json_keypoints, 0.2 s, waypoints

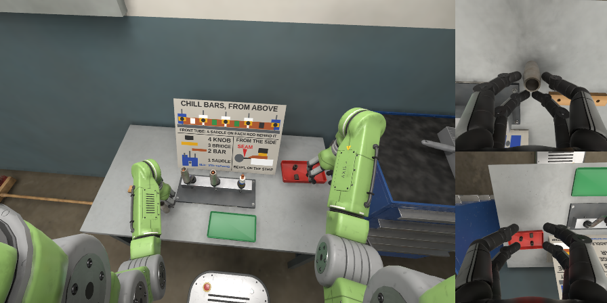R 464 -281 1041, 0 0 -100, -1 100 0, 39, tips 18 -27 146, 18 28 146, -18 28 147, -18 -27 146. L 416 300 816, 0 0 -100, 0 100 0, 32, tips 19 24 147, 18 -24 146, -18 -9 147, -18 9 147. Base. Head 5 55. Camera 105 6 1666, 57 5 -82, 9 -100 0
{"right": {"points": [463.8, -280.7, 1160.9, 463.7, -310.1, 1040.9, 463.4, -251.1, 1041.0], "thumb": [18.1, -27.2, 146.2], "index": [18.4, 27.9, 146.4], "middle": [-18.4, 27.9, 146.6], "ring": [-18.4, -27.5, 146.4]}, "left": {"points": [415.9, 300.0, 935.7, 416.1, 326.7, 815.8, 416.4, 274.3, 815.6], "thumb": [18.5, 24.4, 146.6], "index": [18.4, -24.0, 146.5], "middle": [-18.4, -8.9, 146.7], "ring": [-18.4, 9.0, 146.6]}, "base": [0.0, 0.0, 0.000], "head": [0.086, 0.959]}

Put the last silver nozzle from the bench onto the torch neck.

{"right": {"points": [463.9, -280.6, 1160.9, 463.7, -310.2, 1040.9, 463.4, -250.9, 1041.0], "thumb": [18.1, -26.4, 146.1], "index": [18.4, 27.6, 146.4], "middle": [-18.4, 28.1, 146.6], "ring": [-18.4, -27.7, 146.4]}, "left": {"points": [415.9, 299.9, 935.7, 416.1, 325.6, 815.8, 416.4, 275.3, 815.6], "thumb": [18.5, 22.5, 146.1], "index": [18.4, -21.6, 145.9], "middle": [-18.4, -4.4, 145.7], "ring": [-18.4, 4.5, 145.6]}, "base": [0.1, 0.0, 0.000], "head": [0.087, 0.959]}
